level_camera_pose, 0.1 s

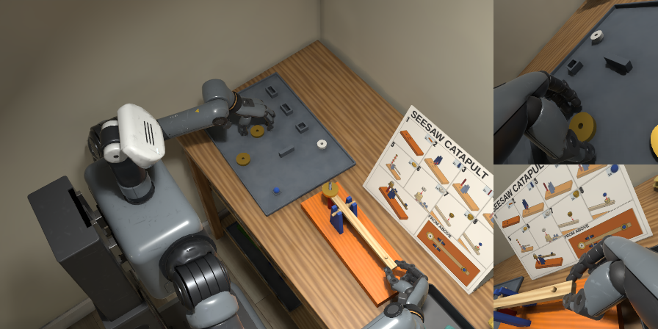R 219 1448 620, -47 37 80, 88 22 41, 7, tips 17 29 123, 25 59 125, 6 45 63, -14 43 56. L -130 1534 1151, 0 100 0, -96 0 -28, 58, tips 17 -9 124, 27 -83 125, 6 -84 125, -13 -40 67. Camera 1562, -9 83 55, 99 11 0
R555862405453537580588522541007t500500500i500500500m500500500r500500500 L467883538500600500404500472058t500500500i500500500m500500500r500500500

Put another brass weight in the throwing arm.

R555862405453537580588523541000t504516496i499485495 L467885538500600500404500472059
